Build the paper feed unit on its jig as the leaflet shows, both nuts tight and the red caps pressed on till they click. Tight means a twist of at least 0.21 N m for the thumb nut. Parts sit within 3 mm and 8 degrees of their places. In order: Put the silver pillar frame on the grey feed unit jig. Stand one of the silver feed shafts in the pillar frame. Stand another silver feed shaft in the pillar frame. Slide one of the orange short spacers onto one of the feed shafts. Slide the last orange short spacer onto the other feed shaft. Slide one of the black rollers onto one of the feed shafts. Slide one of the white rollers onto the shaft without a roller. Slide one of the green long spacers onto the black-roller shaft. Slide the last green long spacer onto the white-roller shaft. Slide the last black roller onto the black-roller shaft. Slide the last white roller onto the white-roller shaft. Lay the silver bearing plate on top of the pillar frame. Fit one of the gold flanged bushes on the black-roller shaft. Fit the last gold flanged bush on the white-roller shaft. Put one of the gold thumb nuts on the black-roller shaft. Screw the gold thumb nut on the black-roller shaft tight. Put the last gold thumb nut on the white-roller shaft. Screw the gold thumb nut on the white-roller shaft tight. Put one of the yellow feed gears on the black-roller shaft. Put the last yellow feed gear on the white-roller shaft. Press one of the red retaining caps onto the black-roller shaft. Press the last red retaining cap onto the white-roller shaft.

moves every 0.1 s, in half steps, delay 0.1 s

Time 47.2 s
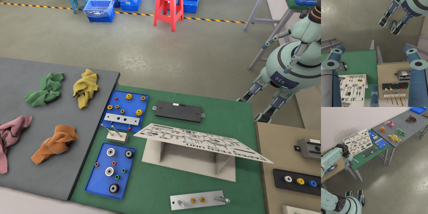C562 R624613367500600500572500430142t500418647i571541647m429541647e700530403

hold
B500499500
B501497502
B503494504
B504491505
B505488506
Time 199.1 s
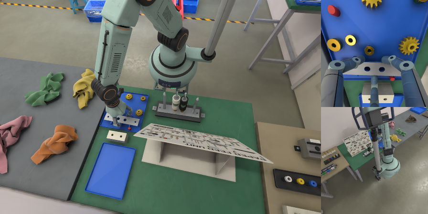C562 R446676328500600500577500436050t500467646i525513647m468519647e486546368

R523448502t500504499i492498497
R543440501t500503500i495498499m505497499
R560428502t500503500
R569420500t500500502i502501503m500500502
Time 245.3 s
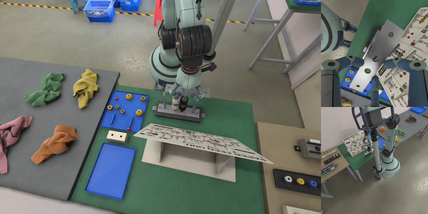C562 R523631335505600504482505402046t500466633i525517632m475517633e508530409

R486508502502500501500
R492506501
hold
hold
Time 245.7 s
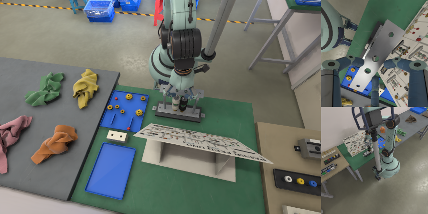C562 R519633335505600505482506402046t500466633i525517632m475517633e509530409

hold
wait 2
R502502501497498500500
R502506501
R502508501497500500500
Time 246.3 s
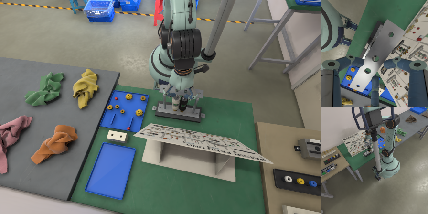C562 R519634335504600504482505402046t500466633i525517632m475517633e509530409

R501510498
R501514498
R502518501
R500518503
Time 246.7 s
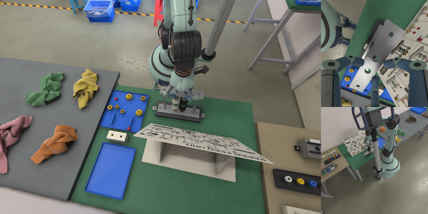C562 R519636335504600503482503402046t500466633i525517632m475517633e509530408

R499514502
R499510502
R500506500
hold
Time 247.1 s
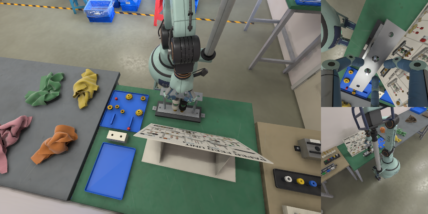C562 R519639336504600503482503402046t500466633i525517632m475517633e509530407

hold
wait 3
R500500500501500498500
R500502500
R500504500501498498500
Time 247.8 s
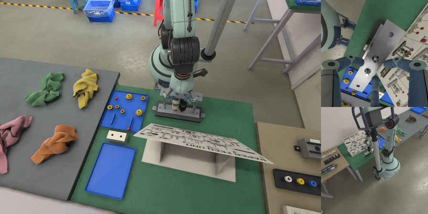C562 R519640336505600503482504402046t500466633i525517632m475517633e509530406

R500504500
R500504500i501496500
R500504500
R500506500
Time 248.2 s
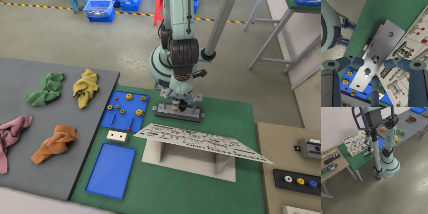C562 R519641336505600504483504402047t500466633i525517632m475517633e509530405

R500506500
Ri497497498m501495499
hold
hold
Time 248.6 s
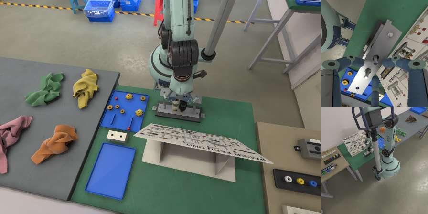C562 R519642336505600504483505402045t500467633i525513632m475517633e509530405

hold
R501500498500502500500
hold
hold
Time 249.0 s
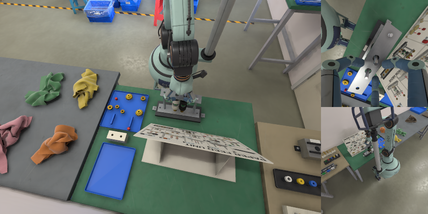C562 R519642336505600504483505402044t500467632i523513631m474517633e509530405

hold
R498500499t500505499
R497500500t500504499i501501500
hold
R499500502m500495498
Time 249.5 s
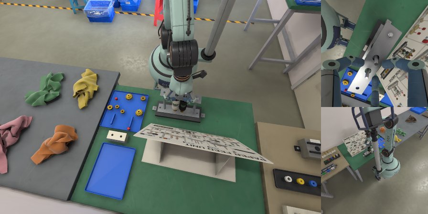C562 R519642336505600504483504402044t500467633i523513631m475517633e509530405

R499502502m500496499
R497504500
R497506500
hold
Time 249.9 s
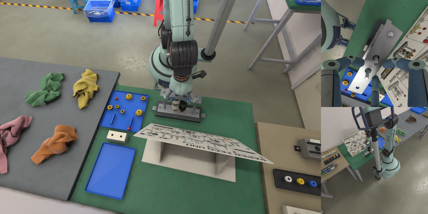C562 R519643336505600504483504402044t500467633i524514631m475517633e509530405

R500504500
R500504500
hold
hold
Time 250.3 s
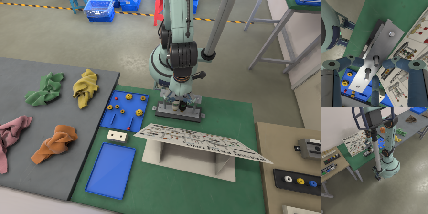C562 R519643336505600504483504402045t500467633i524514631m475517633e509530404

R501500498
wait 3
R500502500
R500504500
R500504500
R500504500
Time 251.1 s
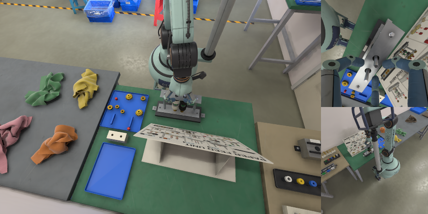C562 R519644336505600504483504402045t500467633i524514631m475517633e509530403

R501504498
R501504498t500503499m500497499
Rt500501500m500499500
R500498500t500499501i501501500m499501500
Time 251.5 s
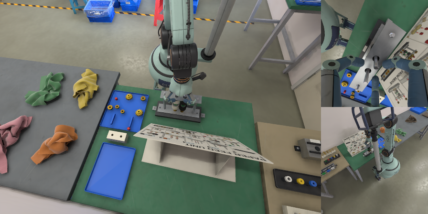C562 R519645336505600504483504402045t500467633i524514631m475517633e509530403

R500494500t500497504i503502502m497502502
R500492500i502501501m498501501
R500488500t500494508i510505513m490505512
R500486500t500494508i510505512m492503510
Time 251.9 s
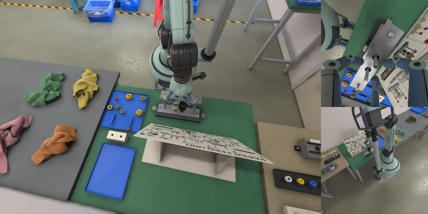C562 R519644336505600504482504402049t500464636i526515632m473518634e509530403

R500490500i509505510m492502508
Rt500497504m497500503
Rt500498501
Rt500500499
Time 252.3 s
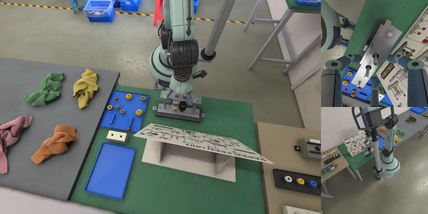C562 R519642336505600504482504402068t500458645i536521644m463521644e509530405

Rt500500499
R500498500
R498486499
R497470500
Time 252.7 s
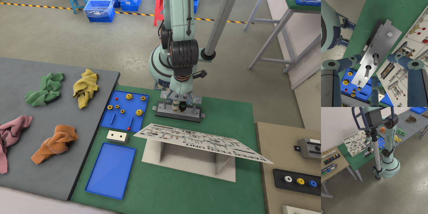C562 R519642336505600504482505402069t500458645i537521644m463522645e509530405

R499458502
R499452502
R499460502
R500472503
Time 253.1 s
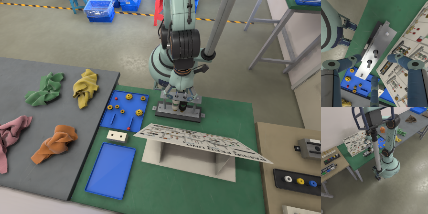C562 R519633336505600503482504402069t500458645i537521644m463522645e509530410

R500484500
hold
hold
hold
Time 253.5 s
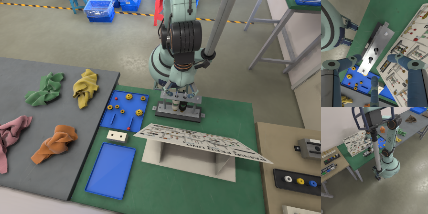C562 R519629336505600503482504402069t500458645i537521644m463522645e508530412

hold
Rt500494503i505503503m495502502
Rt500484505i516509505m484509504
Rt500468503i525515503m477513503
Rt500467499i525515500m472516499
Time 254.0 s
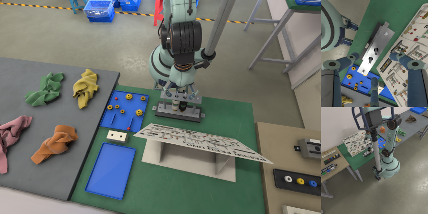C562 R519629336505600504482504402090t500447649i546526648m454527648e508530412

Rt500478498i521512498m479512498
Rt500490498i512507498
Rt500496499
hold
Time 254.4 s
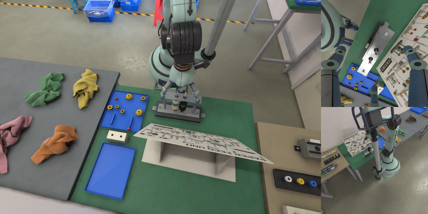C562 R519629336505600504482504402142t500419647i570541647m429541647e508530412

hold
R480496500500496500500t500506500i495497500m506497500
R456494503500492500500t500513500i490494500m511494500
R430500509499486502500t500512500
